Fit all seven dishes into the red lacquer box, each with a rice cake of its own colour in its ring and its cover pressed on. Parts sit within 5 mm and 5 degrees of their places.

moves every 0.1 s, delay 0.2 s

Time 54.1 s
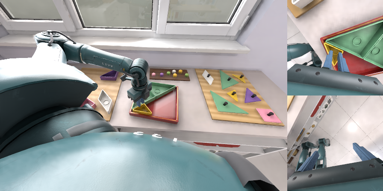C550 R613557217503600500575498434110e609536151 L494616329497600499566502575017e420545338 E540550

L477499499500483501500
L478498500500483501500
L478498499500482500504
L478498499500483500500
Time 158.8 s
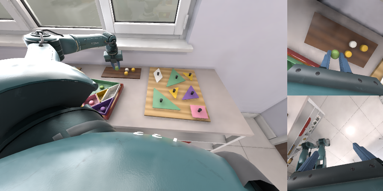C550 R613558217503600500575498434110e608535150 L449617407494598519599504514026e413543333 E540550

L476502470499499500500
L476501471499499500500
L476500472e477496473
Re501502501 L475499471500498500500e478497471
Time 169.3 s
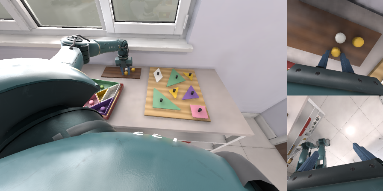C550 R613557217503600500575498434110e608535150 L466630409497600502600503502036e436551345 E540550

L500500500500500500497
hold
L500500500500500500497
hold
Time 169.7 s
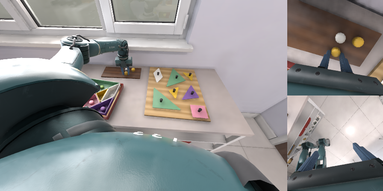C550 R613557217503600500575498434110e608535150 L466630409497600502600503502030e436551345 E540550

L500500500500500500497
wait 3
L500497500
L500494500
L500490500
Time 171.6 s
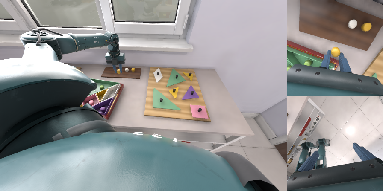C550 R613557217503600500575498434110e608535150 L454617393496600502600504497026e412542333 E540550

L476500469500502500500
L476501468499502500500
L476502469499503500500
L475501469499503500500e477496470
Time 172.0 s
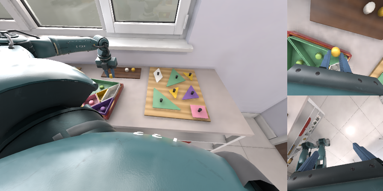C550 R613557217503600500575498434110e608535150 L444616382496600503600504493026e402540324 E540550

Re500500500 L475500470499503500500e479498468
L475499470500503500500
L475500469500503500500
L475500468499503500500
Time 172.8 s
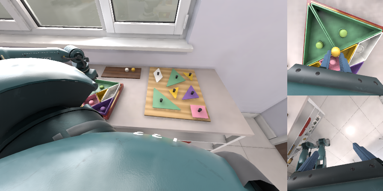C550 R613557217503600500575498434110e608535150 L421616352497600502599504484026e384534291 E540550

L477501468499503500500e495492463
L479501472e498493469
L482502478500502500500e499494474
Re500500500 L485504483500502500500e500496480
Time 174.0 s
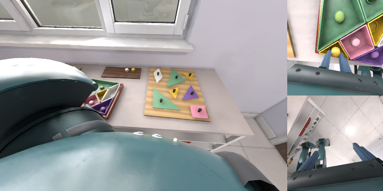C550 R613558217503600500575498434110e608535150 L405622331497600502598503478026e382531270 E540550

hold
hold
hold
L500500500
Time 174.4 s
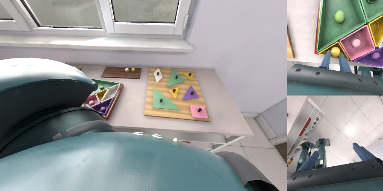C550 R613558217503600500575498434110e608535150 L405623332497600502598503478026e382531271 E540550

L500501500
L500503501
L500504501
L500505501
L500505501
L500505500
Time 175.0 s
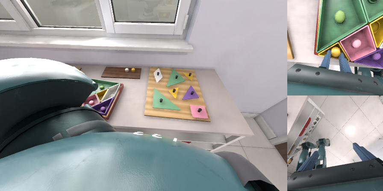C550 R613558217503600500575498434110e608535150 L405625332497600502598503478026e382532272 E540550

L500505500
L499505500
L499506500
L500505500
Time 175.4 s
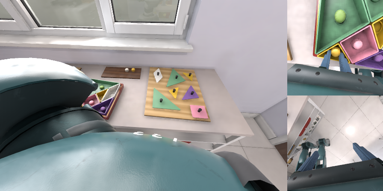C550 R613558217503600500575498434110e608535150 L405627332497600502598503478026e382532273 E540550

L501505500
hold
L501502500
L500501500
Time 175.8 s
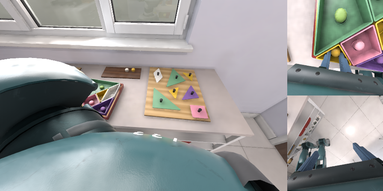C550 R613558217503600500575498434110e608535150 L405629332497600502598503478026e382533274 E540550

hold
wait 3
L499501499
Le500503497
Re501503501 L499501499
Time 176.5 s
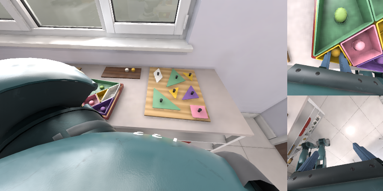C550 R613558217503600500575498434110e608535150 L405629332497600502598503478026e382533274 E540550

hold
hold
hold
hold
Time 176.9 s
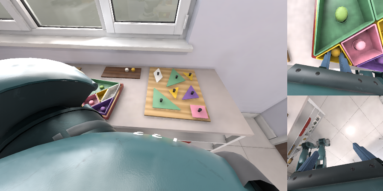C550 R613558217503600500575498434110e608535150 L405629332497600503598503478026e382533274 E540550

L500501500500501500504
hold
L500501500500500500500
hold
hold
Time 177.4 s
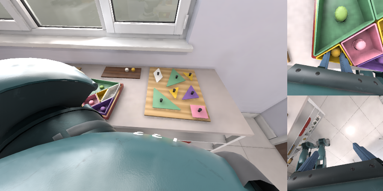C550 R613557217503600500575498434110e608535150 L405629331497600502597503478030e382533274 E540550

hold
L501498500
L501496500
L500493500
L499491500e500500494
L499489500
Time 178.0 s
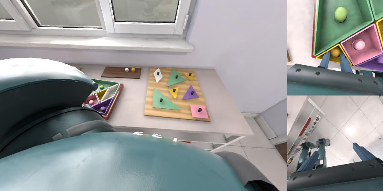C550 R613557217503600500575498434110e608535150 L405628332497600503597503478030e382532273 E540550

L500487500
L500486499
L501487500
L500488500
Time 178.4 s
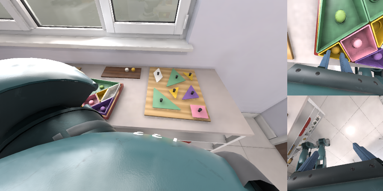C550 R613557217503600500575498434110e608536151 L405623332497600503597503478030e382531270 E540550

L499489500
L500492500
L500495500
hold
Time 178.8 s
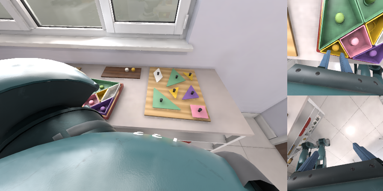C550 R613557217503600500575498434110e608536151 L405617332497600503597503478030e382529269 E540550

hold
hold
L502500504e499504503
Re500499500 L506499509e499506507
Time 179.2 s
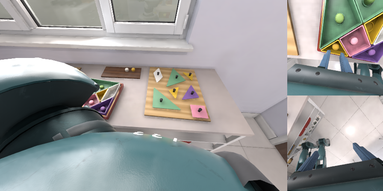C550 R613557217503600500575498434110e608536150 L405617331497600502597503478030e382529268 E540550

L512500515501499500500
L517500521502498500500
L520499529503498500500
L523499535503497499509e503510535
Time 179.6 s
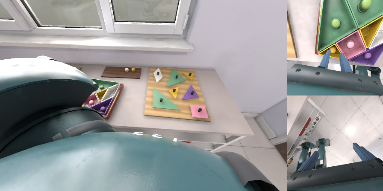C550 R613557217503600500575498434110e608535150 L409617336497600503598504479030e382531272 E540550

L525500537503497499500e505511537
L526500538503497499500e507510538
L527499538503497500500e510508539
L528499539503497500500e512507539
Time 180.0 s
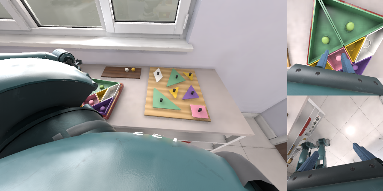C550 R613557217503600500575498434110e608536150 L420616354498600508599503484039e384535291 E540550

L528499539503498500500e515507538
L528498540504498499500e517506537
L528499540504497499500e520506536
L528501539504497500500
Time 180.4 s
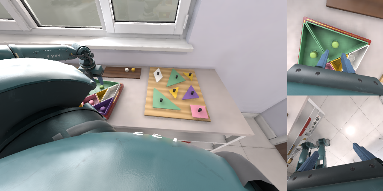C550 R613557217503600500575498434110e608535150 L431616369498599512599504487039e389537304 E540550

L528502540504497500500
L526502541504497500500
L525501541503498500500
L526501539503498500500
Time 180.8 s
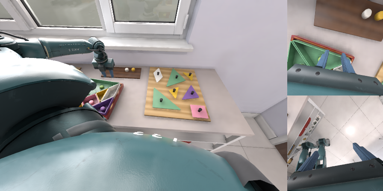C550 R613557217503600500575498434110e608536150 L445616389498598517600504493039e402540324 E540550

L527502539504497500500
L527503539504497500500e535503526
L524505535503498500500
L522506531503498500500
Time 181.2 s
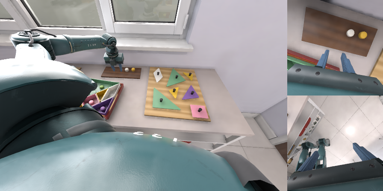C550 R613557217503600500575498434110e608536150 L455617404497598521600504496039e412543333 E540550

L517509524
L512510519
L507510514501500500500
L504510510
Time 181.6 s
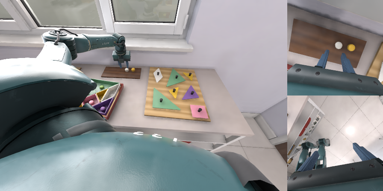C550 R613558217503600500575498434110e608535150 L464621417496597523600504499039e427545342 E540550

L502506506
L501503503
L500501502
hold
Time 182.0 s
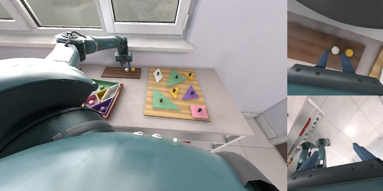C550 R613557217503600500575498434110e608535150 L466624421496597524600504499039e434548344 E540550

hold
L500502500
L500504501
L500507502
L500509502
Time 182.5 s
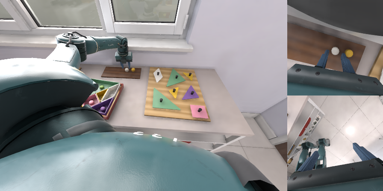C550 R613557217503600500575498434110e608535150 L466625421496597524600504499039e435548344 E540550

L500510502
L500510503
L501507503
L501504502
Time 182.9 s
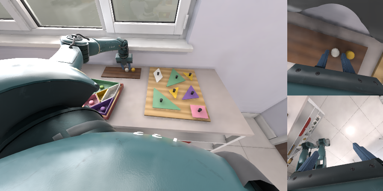C550 R613557217503600500575498434110e608535150 L466629422496597524600504499039e438551345 E540550

hold
hold
L500500500
hold
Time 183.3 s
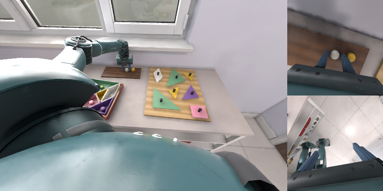C550 R613557217503600500575498434110e608535150 L466630423496597524600504499039e439551345 E540550

L500500500500500500497
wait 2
L500500500500500500497
hold
L500500500500500500497
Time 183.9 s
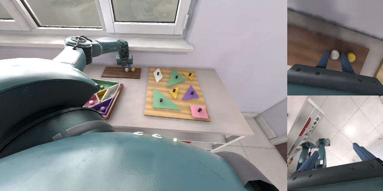C550 R613557217503600500575498434110e608535150 L466630423496597524600504499033e439551345 E540550

hold
L500500500500500500497
hold
L500500500500500500497
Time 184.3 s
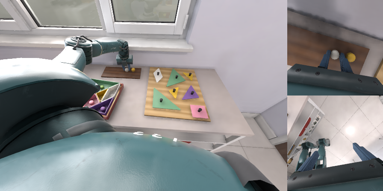C550 R613557217503600500575498434110e608535150 L466630423496597524600504499028e439551345 E540550

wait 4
L500498500
L500496499
L499491497
L498487496
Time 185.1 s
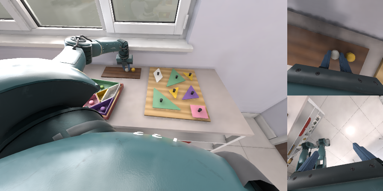C550 R613557217503600500575498434110e608535150 L466630422496597524600504499027e439551345 E540550

L499484495
L500481494500499500500
L498482490500496500500
L496485486500494500500
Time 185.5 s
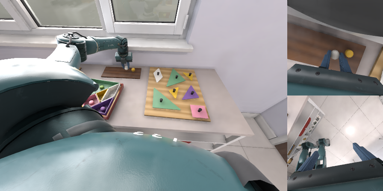C550 R613557217503600500575498434110e608535150 L466623420496597524600504499027e433547344 E540550

L495490480500491500500
L494494475500488500500
L492497471500485500500
L491499469499484500500
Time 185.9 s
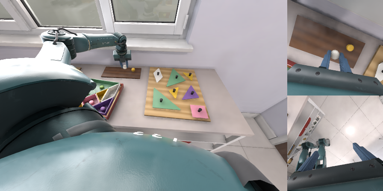C550 R613557217503600500575498434110e608535150 L464618412493597524599504513027e424544340 E540550

L491500469499483500500
L492500470500483500500
L492500471500483500500
L491500470500482499500
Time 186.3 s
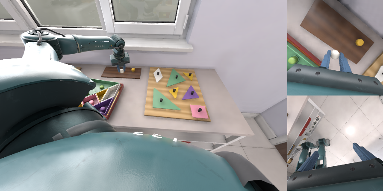C550 R613557217503600500575498434110e608535150 L460617398487597522593504537027e415543335 E540550

L491499470499482499500
L492498470499483500500
L492499469500483500500
L492500468500483500500
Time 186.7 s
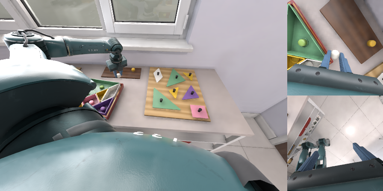C550 R613557217503600500575498434110e608535150 L457617385483597518580503560027e408542330 E540550

L492501468499483500500
L492502469499482500500
L492501470500483500500
L492500471500484500500
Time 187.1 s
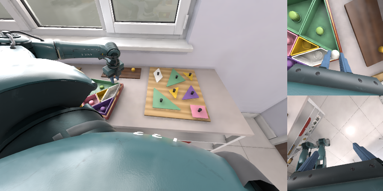C550 R613557217503600500575498434110e608535150 L454617373479597513564503577027e404541326 E540550

L493502474499486500500
L495504479499488500500
L497506486500492500500
L498507491500495500500
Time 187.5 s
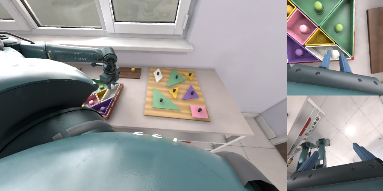C550 R613557217503600500575498434110e608535150 L451618360477597507543503590027e399540320 E540550

L498509496
L499509499
L501508499
L501507499
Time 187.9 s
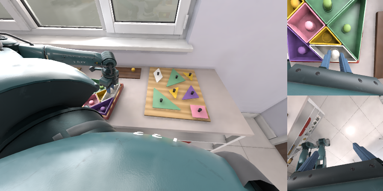C550 R613557217503600500575498434110e608535150 L450621358476597507538503592027e399540320 E540550

hold
L500502500
hold
hold
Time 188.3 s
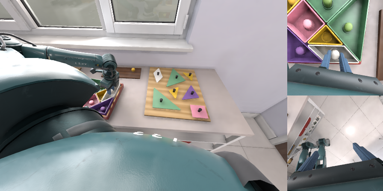C550 R613557217503600500575498434110e608535150 L450623357476597506538503592027e399540321 E540550

hold
L500501500
L500502500
L499504500
L500505500
L500505500
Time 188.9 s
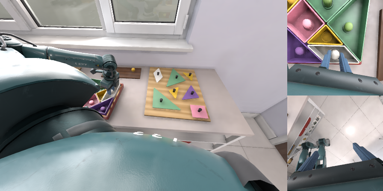C550 R613557217503600500575498434110e608535150 L450624357476597506539503592027e399540321 E540550

L500505500
L500506499
L500506499
L500505500
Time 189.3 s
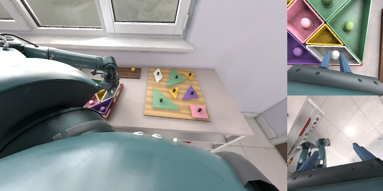C550 R613557217503600500575498434110e608535150 L450627358476597507539503592027e400540322 E540550

L500505501
L500504501
L500502500
L500501500
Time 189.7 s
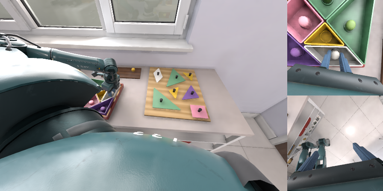C550 R613557217503600500575498434110e608535150 L450629357476597506539503592027e401541322 E540550

hold
hold
L500502500500500500507
hold
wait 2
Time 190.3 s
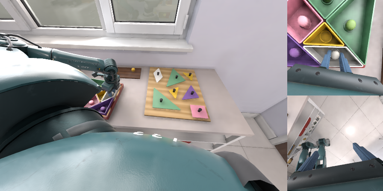C550 R613558217503600500575498434110e608535150 L450629358476597506539503592033e401541323 E540550

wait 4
L500497499
L500495499
L500492500
L500489501
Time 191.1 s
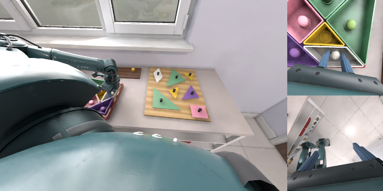C550 R613557217503600500575498434110e608535150 L450629357476597507539503592034e400541322 E540550

L501485502500501500500
L503483504500503500500
L505486509499506500500
L507489515499509500500
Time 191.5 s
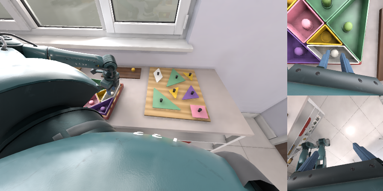C550 R613557217503600500575498434110e608535150 L450622358476597507540503591034e399540321 E540550

L509493521499513499500
L511496526500515499506
L511499527500517499500
L511500528499517499500
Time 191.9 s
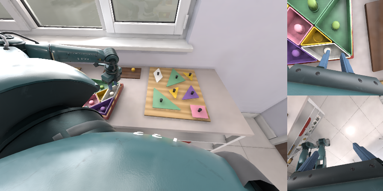C550 R613557217503600500575498434110e608535150 L454619367479597510556504583037e402541324 E540550

L513499528499517499500
L514498527500517499500
Re500501500 L514498527500517499500e515499513
L514498528499517499500
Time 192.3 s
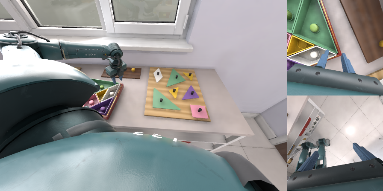C550 R613557217503600500575498434110e608535150 L459619379483598514576504565040e408542329 E540550

L514498528499517500500
L514500526499517500500
L514499526500518499500
L513498526499518499500
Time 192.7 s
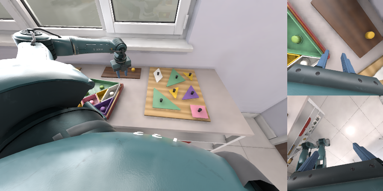C550 R613557217503600500575498434110e608536150 L466618391488598515590504543040e416542336 E540550

L512498526499517499500
L512499526499517500500
L512499527499517500500
L512500526499516500500
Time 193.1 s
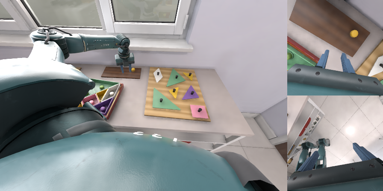C550 R613557217503600500575498434110e608536150 L471617402493598516598504517040e424543341 E540550

L511503524500514500500
L510506522500511500500
L508509519500508500500
L506512516500505500500
